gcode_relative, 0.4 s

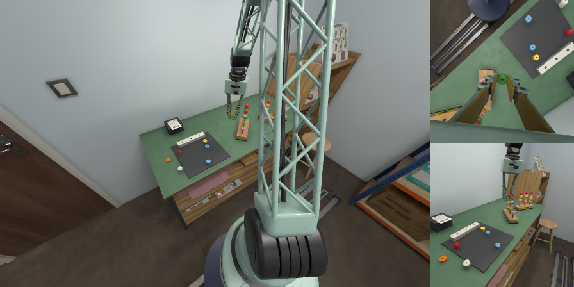R 655 -356 232, 0 1 -100, 75 67 1, 29. Camera 48 167 785, 59 -37 -72, -54 -84 0

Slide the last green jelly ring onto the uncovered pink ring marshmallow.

G91 G1 X-15.7 Y-71.8 Z4.7 A0.2 B0.0 C2.4 S25.8
